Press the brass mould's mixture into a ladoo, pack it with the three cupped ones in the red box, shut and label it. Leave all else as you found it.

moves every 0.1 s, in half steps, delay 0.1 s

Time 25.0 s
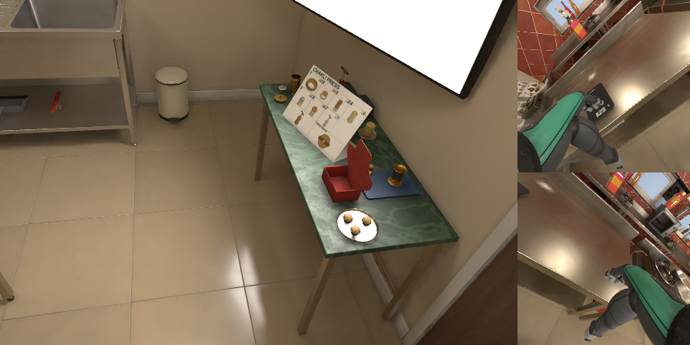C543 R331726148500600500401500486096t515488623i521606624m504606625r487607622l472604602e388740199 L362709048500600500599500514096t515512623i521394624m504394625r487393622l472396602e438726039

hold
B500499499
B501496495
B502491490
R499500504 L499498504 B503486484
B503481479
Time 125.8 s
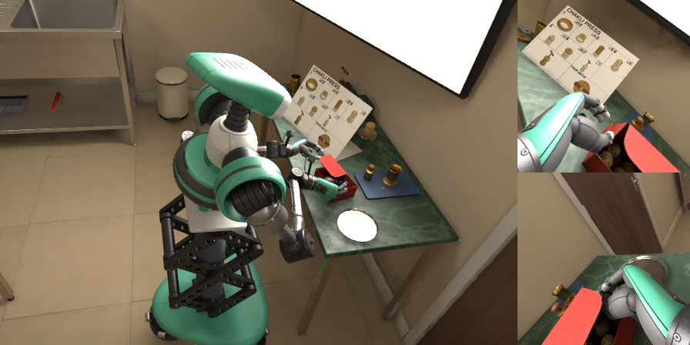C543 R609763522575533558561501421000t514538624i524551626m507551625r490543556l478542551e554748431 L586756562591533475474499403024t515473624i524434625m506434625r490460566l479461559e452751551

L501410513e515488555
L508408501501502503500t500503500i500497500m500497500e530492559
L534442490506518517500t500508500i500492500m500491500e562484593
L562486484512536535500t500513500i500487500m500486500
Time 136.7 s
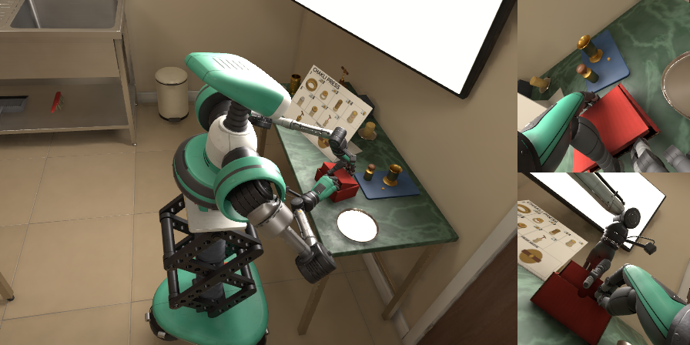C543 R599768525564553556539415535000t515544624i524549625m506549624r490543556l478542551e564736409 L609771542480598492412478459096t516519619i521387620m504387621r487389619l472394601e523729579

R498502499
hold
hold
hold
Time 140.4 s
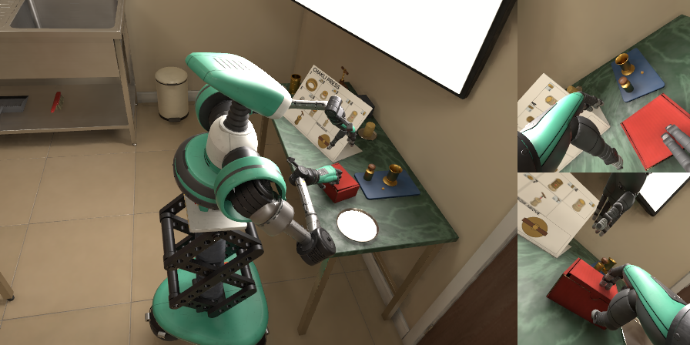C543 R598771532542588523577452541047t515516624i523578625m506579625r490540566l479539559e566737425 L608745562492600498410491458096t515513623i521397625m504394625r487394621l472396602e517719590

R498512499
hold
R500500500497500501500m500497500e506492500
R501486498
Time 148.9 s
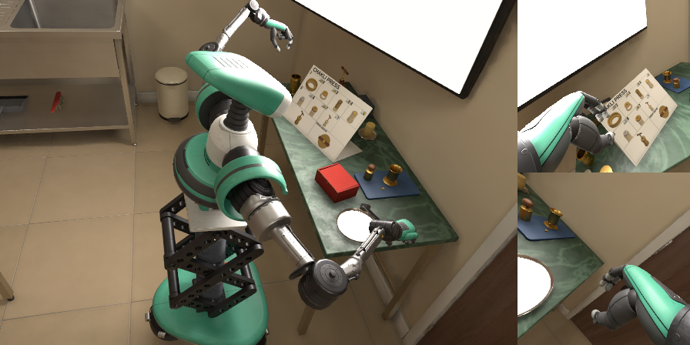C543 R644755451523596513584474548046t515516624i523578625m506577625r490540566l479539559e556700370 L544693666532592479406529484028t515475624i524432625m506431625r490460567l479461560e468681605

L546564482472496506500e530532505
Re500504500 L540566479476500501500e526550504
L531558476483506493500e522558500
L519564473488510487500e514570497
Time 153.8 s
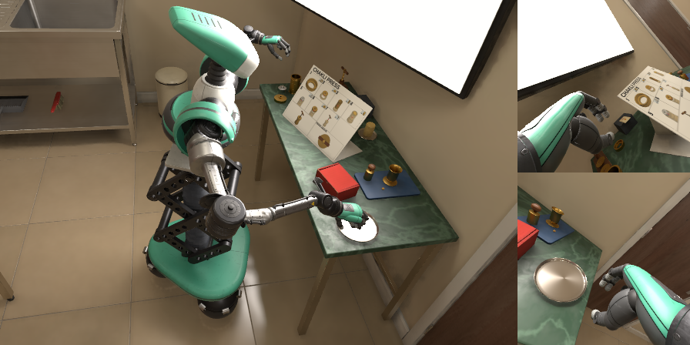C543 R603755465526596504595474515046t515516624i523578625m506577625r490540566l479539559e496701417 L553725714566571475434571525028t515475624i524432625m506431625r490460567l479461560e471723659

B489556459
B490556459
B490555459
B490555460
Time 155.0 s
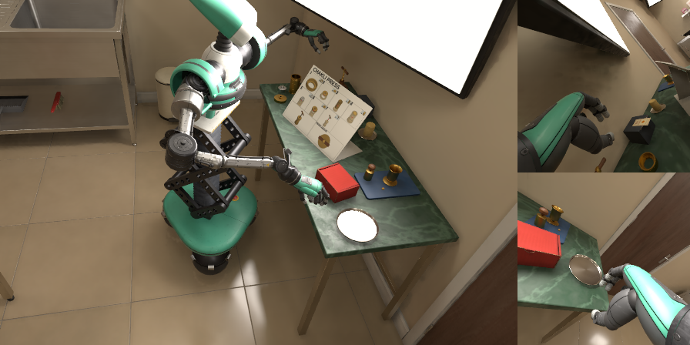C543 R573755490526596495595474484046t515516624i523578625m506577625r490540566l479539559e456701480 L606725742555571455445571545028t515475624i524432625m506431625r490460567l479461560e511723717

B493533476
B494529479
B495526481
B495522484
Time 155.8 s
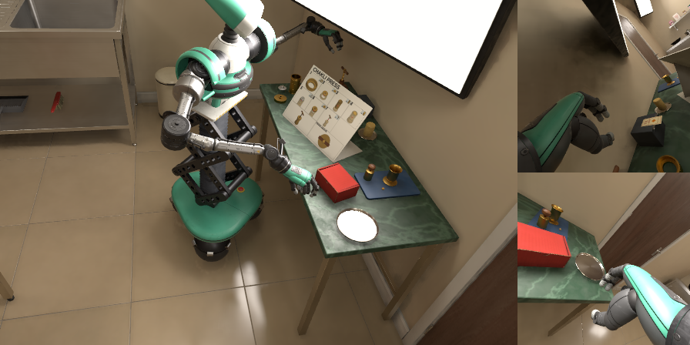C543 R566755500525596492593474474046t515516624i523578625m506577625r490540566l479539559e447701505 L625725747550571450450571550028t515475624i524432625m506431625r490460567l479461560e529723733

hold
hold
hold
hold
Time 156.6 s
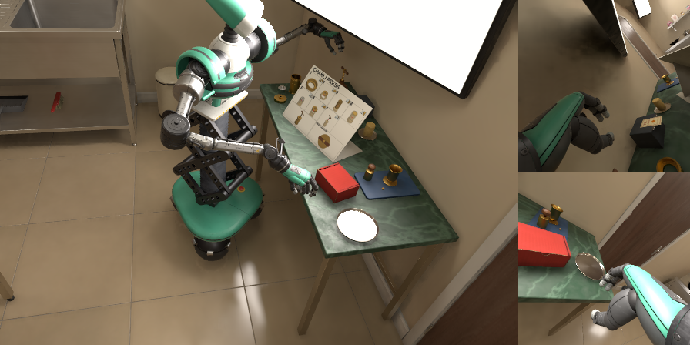C543 R565755500525596492593474473046t515516624i523578625m506577625r490540566l479539559e447701506 L628729740548571449451570551028t515475624i524432625m506431625r490460567l479461560e530727732

L531562405498514506500
L534568402497518503500
L536568404497518501500e527520476
L530564409498516499500e522520477
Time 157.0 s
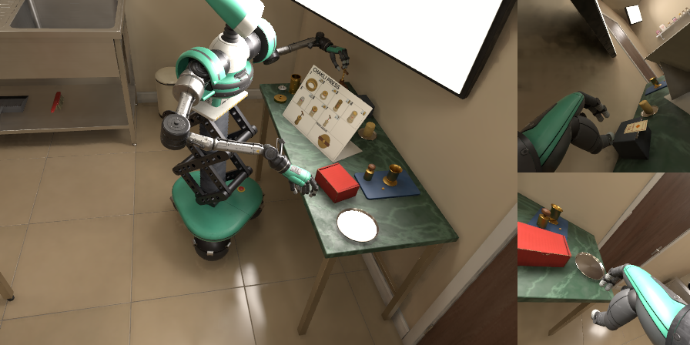C543 R565755500525596492593474473046t515516624i523578625m506577625r490540566l479539559e447701506 L635743720540571442455570556028t515475624i524432625m506431625r490460567l479461560e534732726

L522558416501514496500e517522474
L514548426502512494500e515520474
L511538440502510494500
L506522464500506496500
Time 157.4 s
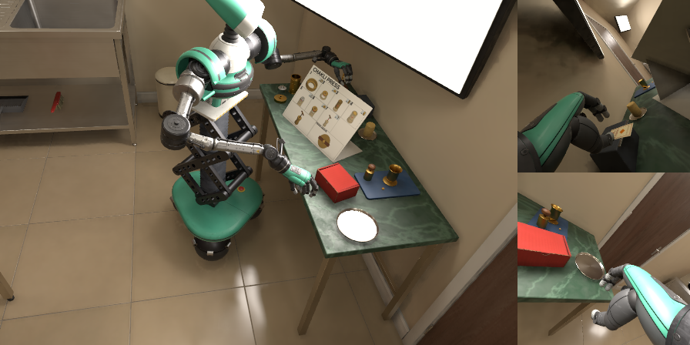C543 R565755500525596492593474473046t515516624i523578625m506577625r490540566l479539559e447701506 L638753704536571440462570560028t515475624i524432625m506431625r490460567l479461560e537736721

hold
hold
hold
hold
L500528500
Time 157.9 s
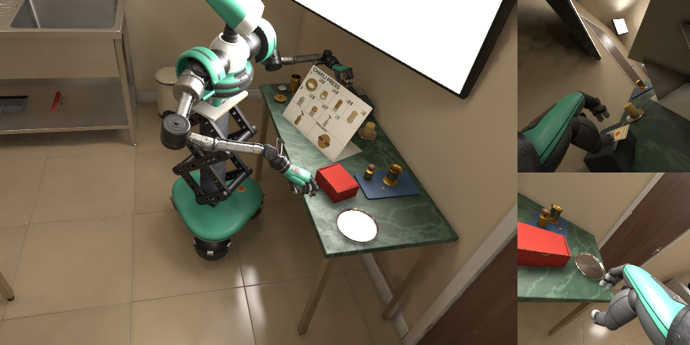C543 R565755500525596493593474473046t515516624i523578625m506577625r490540566l479539559e447701506 L639755703537570439464571560028t515475624i524432625m506431625r490460567l479461560e538737720

L499558497
L501568492
L507556483502502501500
L511534477
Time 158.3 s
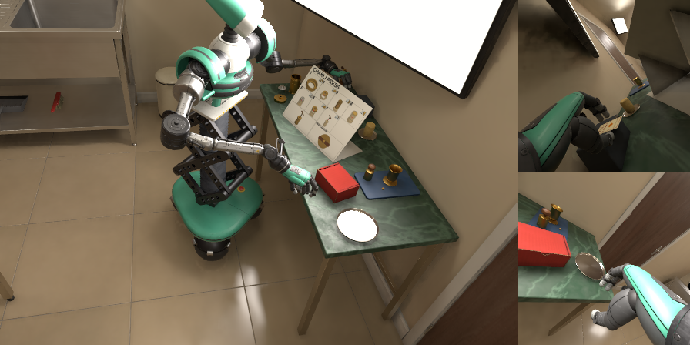C543 R565755500525596492593474473046t515516624i523578625m506577625r490540566l479539559e447701506 L639764702537570439464571560028t515475624i524432625m506431625r490460567l479461560e539738718

L516514470
L520502467
L520500467
L511498478
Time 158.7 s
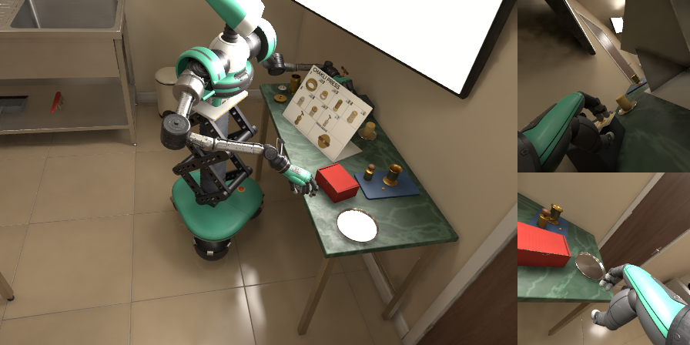C543 R565755500525596492593474473046t515516624i523578625m506577625r490540566l479539559e447701506 L643768695536571439464571561028t515475624i524432625m506431625r490460567l479461560e543740714

L503498493
hold
Lt500497500i500503500m500502500
Lt500495500i500505500m500505500
Li500505500
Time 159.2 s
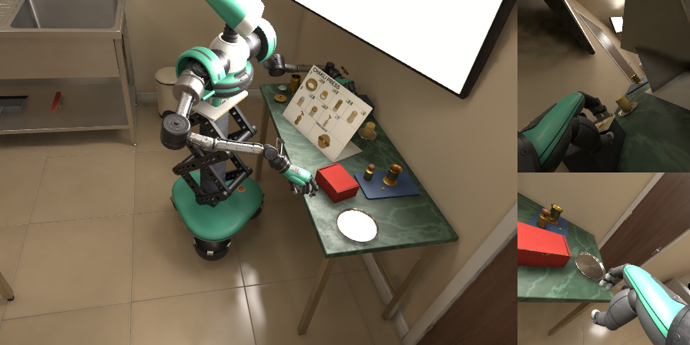C543 R565755500525596492593474473046t515516624i523578625m506577625r490540566l479539559e447701506 L643768693536571439464570561027t515474624i524432625m506432625r490460567l479461560e543740714

L500500500t500496500i500505500m500505500
Lt500497500i500505500m500505500
Lt500497500i500505500m500505500
Lt500496500i500505500m500505500
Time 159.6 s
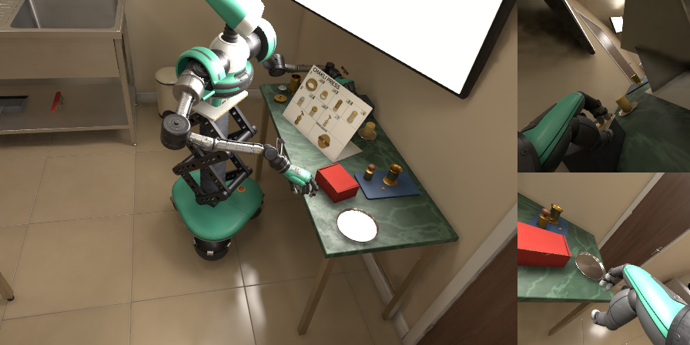C543 R565755500525596493593474473046t515516624i523578625m506577625r490540566l479539559e447701506 L643768693536571439464570561014t515468624i524440626m506439625r490460567l479461560e543740714

Lt500496500i500505500m500505500
Lt500496500i500506500m501500500
Lt500496500i500506500m500499500
Lt499496500i500501499
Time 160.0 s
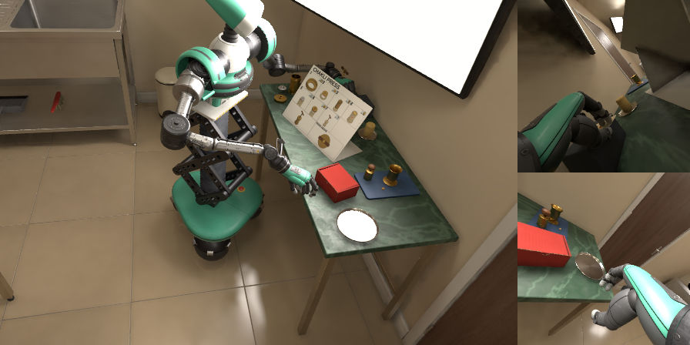C543 R565755500525596493593474473046t515516624i523578625m506577625r490540566l479539559e447701506 L643768693536571439464571561005t516464624i524445626m507442626r490460567l479461560e543740714

L500498500t499496500
L498494499t500496500
L496484499t500498499i499503499m500502499r500500499
L492476499t501494497i499505499m500504498r500500498l500500498e484498513
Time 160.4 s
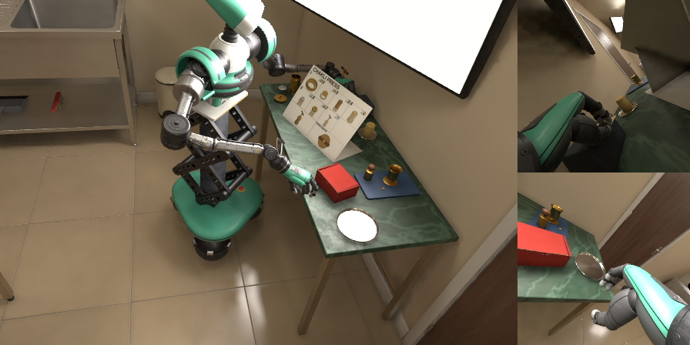C543 R565755500525596493593474473046t515516624i523578625m506577625r490540566l479539559e447701506 L643768693536571439464570561002t514460625i524446625m506441626r490460566l479461560e542740714

L490466498r500500497
L488458497t502494498i499504499m500503499r500500497l501500497
L488448497t502493498i499504499m500503499r500500497
L488446497t502492498m500503499r500500497l501499498
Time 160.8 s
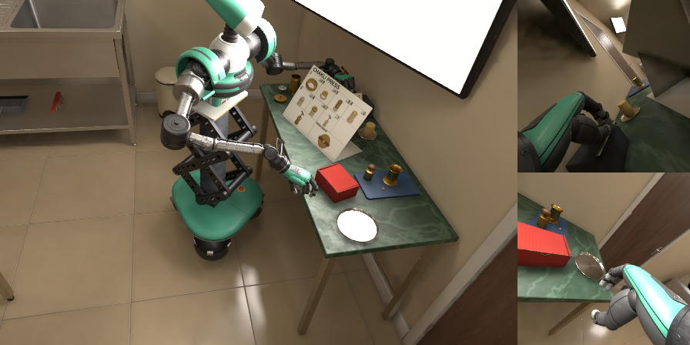C543 R565755500525596493593474473046t515516624i523578625m506577625r490540566l479539559e447701506 L642761693536571439464570561000t515459623i524448625m506444624r490460564l479461557e539740716

L493462497t502491497i499505498m500504499r500500497l500499498
L496484499i499506498r500500497l500500498
Lt502490496i498507497m499505498r500499497l500500498
L500500500498500499500t502489496r500499497l500499498
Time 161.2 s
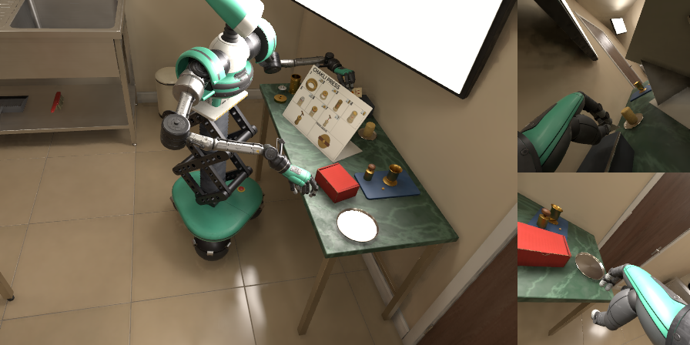C543 R565755500525596493593474473046t515516624i523578625m506577625r490540566l479539559e447701506 L640754692536571440464570561000t515458623i524448625m507444625r490460560l479460555e537739718

L498494499l500499498
L489460496t502488496r500499498l500499498
L477422487499498497500m500505498e473494519
L463396475497500492500i499507497r500499499l500499499e460496521
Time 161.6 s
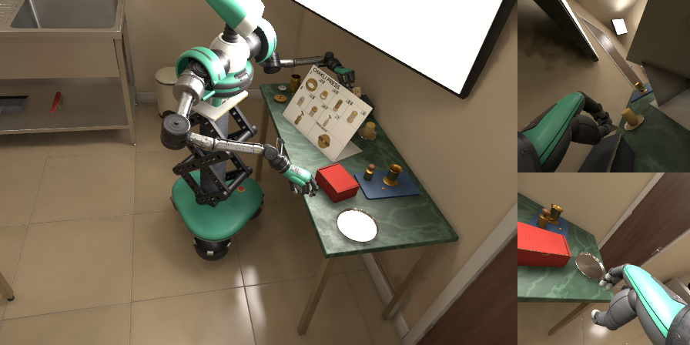C543 R565756500525596493593474473046t515516624i523578625m506577625r490540566l479539559e447701506 L639751692536571439464571561000t514458623i523449625m506445625r490459557l478459552e535739719

L448392462495502490500t502487495i498508497m500506497r499499499
L441396447494504489500
L440404433494506489500t502486495i498509497m500507497r500499499
L439412420492508488500
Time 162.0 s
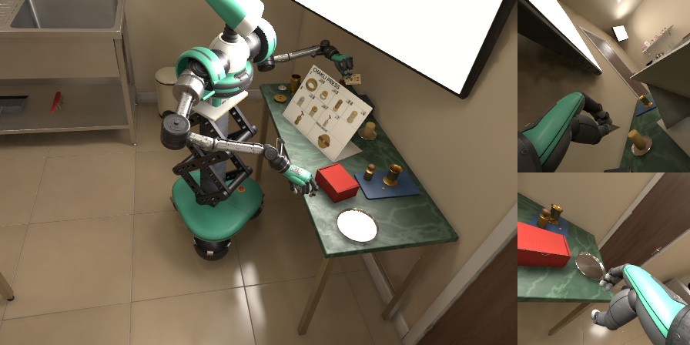C543 R565755500525596493593474473046t515516624i523578625m506577625r490540566l479539559e447701506 L630729685540567437469574559000t514457624i523448625m506445624r490458556l478458551e527739722

L441420410492508488500e477512493
L445430401492508488500e483510493
L451438390492506488500e493508491
L458448382492504488500e503506493
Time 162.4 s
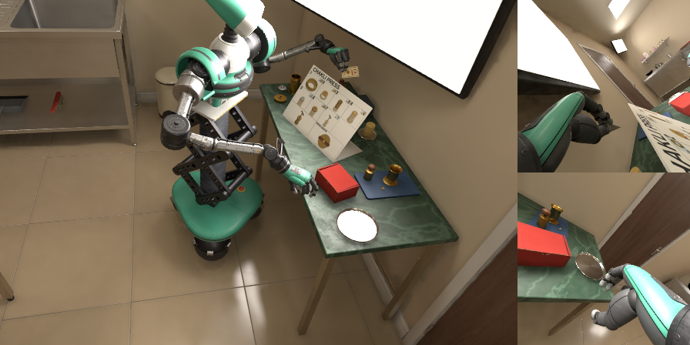C543 R565755500525596493593474473046t515516624i523578625m506577625r490540566l479539559e447701506 L616710663543559432479580557000t515458624i525449625m507445625r490457556l478458551e522742720

L465458376493504491500e514500497
L471466372494502493500e528490505
L476472370494498493500e544476513
L483486369495496496500e562466518
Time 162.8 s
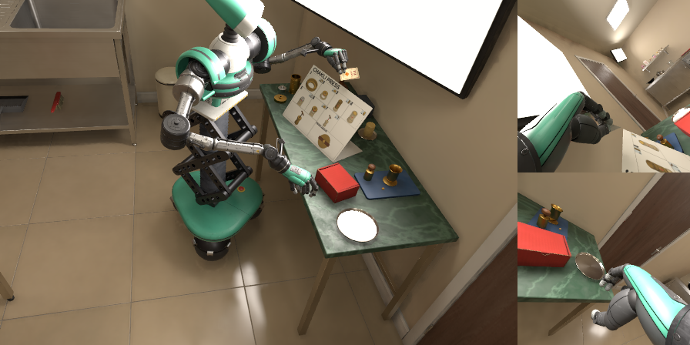C543 R565755500525596492593474473046t515516624i523578625m506577625r490540566l479539559e447701506 L610702637545554429485583554000t515458624i525449625m507445625r490457556l478458551e528739722

L486498367498494499500e574476497
L491506372497492501500e571518444
L494512375497490503500e556560391
L494524373500490506500e533580356
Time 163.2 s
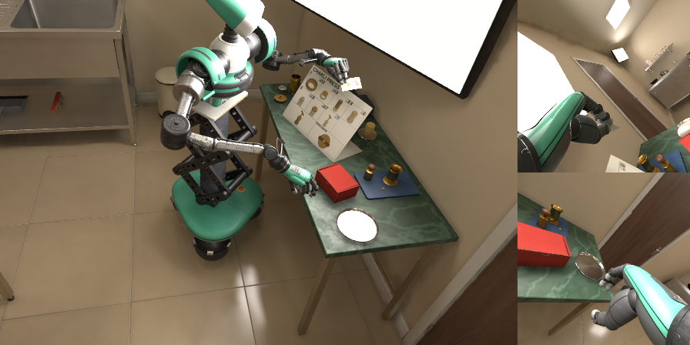C543 R565755500525596492593474473046t515516624i523578625m506577625r490540566l479539559e447701506 L607701610548553430483584552000t515458624i525450625m507445625r490457556l478458551e541742712

L493532370502488507500e509574340
L491540370503486510500e488560340
L491548372503484510500
L491558376505484510500t503486494e466528373
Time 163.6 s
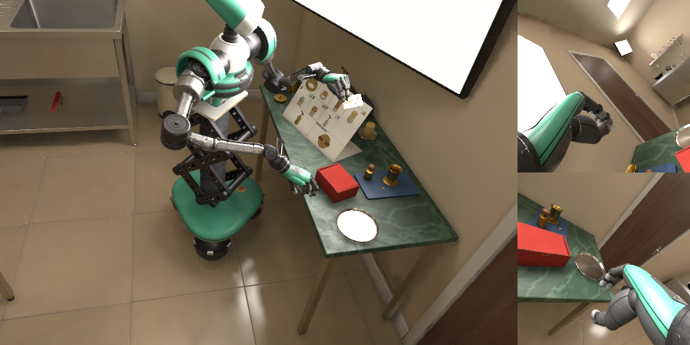C543 R565755500525596492593474473046t515516624i523578625m506577625r490540566l479539559e447701506 L605708584550556434473582550000t514458624i524450625m507445625r490457556l478458551e540755680

L489568380505484510500e481512406
L488580388505484510500e494502433
L488592394505484510500e497496447
L487600407505486510500e497494458
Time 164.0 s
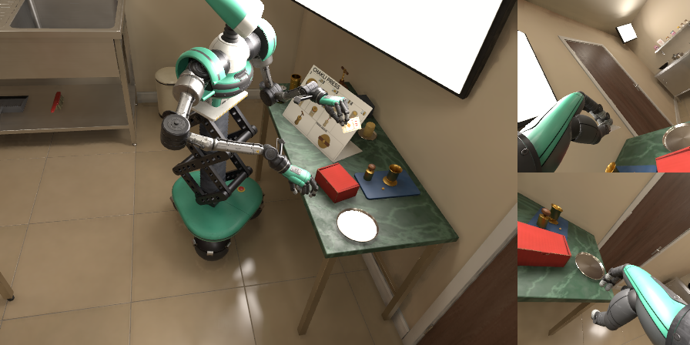C543 R565756500525596493593474473046t515516624i523578625m506577625r490540566l479539559e447701506 L604720562553561441463579548000t515457624i524450625m507445625r490457556l478458551e538756667

L487604419503488508500e502494467
L487608439504490506500e505496481
L489602457502494505500e510496491
L492590476503496503500e512496503
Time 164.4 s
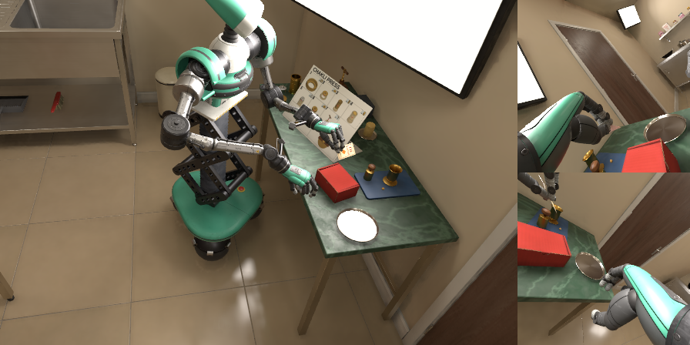C543 R565756500525596493593474473046t515516624i523578625m506577625r490540566l479539559e447701506 L601741546554565447454576547000t515457624i524450625m507445625r490457556l478458551e538755659

L496578488501498503500e514496508
L498550495e510496506
Lt504487495i497509496
hold
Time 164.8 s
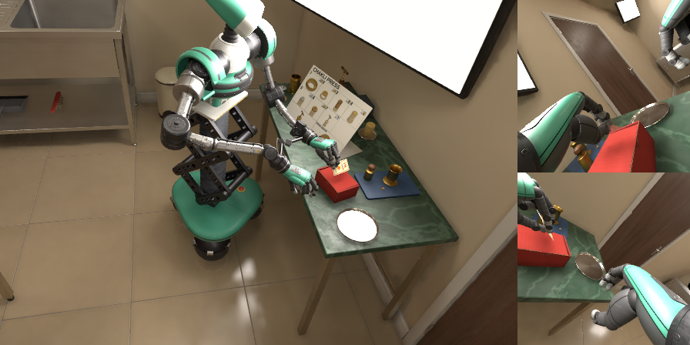C543 R565755500525596492593474473046t515516624i523578625m506577625r490540566l479539559e447701506 L600757542554567448452575546000t515457624i524450625m507445625r490457556l478458551e541754660

hold
L498514499e507498503
L496528499e511496504
L499536497e504498501
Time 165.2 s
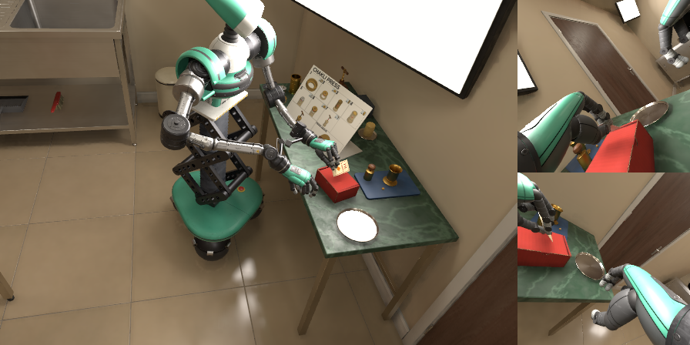C543 R565755500525596493593474473046t515516624i523578625m506577625r490540566l479539559e447701506 L600759542553567448452574546000t515458624i525450625m507445625r490457556l478458551e542754661

L501536498t503490496i497506497m499505497e497502497
L503528497502500501500t501497499i499502499m500502499
L505514493505500504500t500501500i501500500m500499500
L507506494509500510500t500501500i501499500m500498500
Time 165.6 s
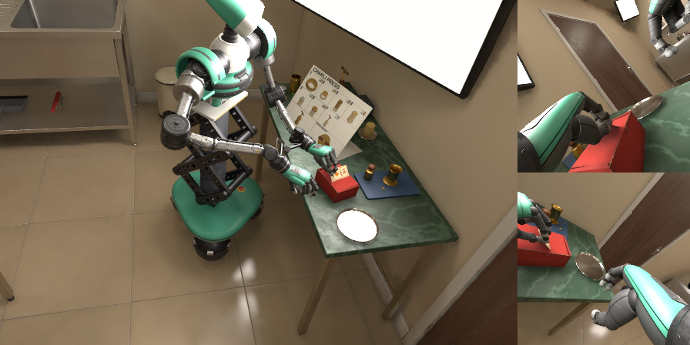C543 R565756500525596493593474473046t515516624i523578625m506577625r490540566l479539559e447701506 L600766541553567449452574547000t515458624i524449625m507445624r490457556l478458551e542754660

L504504495513500516500t500502500i500498500m500498500
L506502496522498521500t500502500i500497500m500497500
L507502494528500528500t500506500i500493500m500495500r500501501l500501501
L507502492532500532500t501507500i500493500m500497500r500501502l500500503
